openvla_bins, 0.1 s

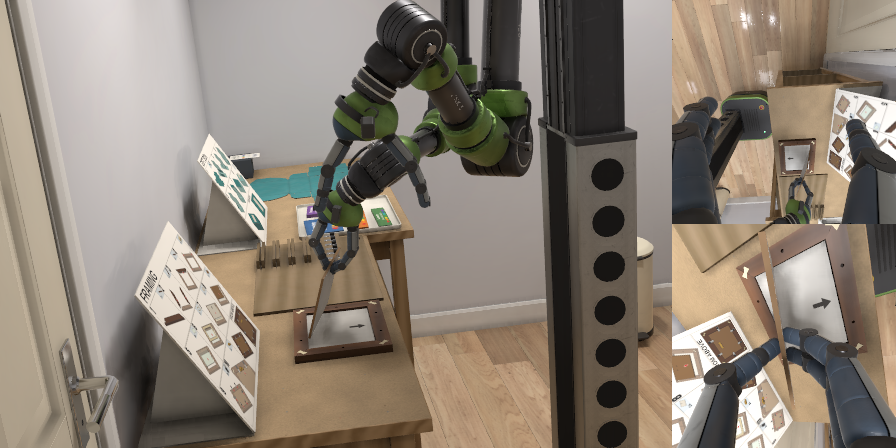R -8 80 1704, -15 93 33, 96 22 -18, 0, tips 0 -10 145, 12 6 146, -12 7 146. L 51 -36 1214, 9 96 26, -99 6 10, 126, tips 0 75 145, 12 -74 147, -12 -74 147. Base. Camera 1502, -11 -95 -28

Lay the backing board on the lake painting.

128 129 129 128 117 128 0 128 128 128 128 128 128 128 128 128 128 128 128 128 128 128 255 128 128 128 128 128 128 128 128 128 128 128 128
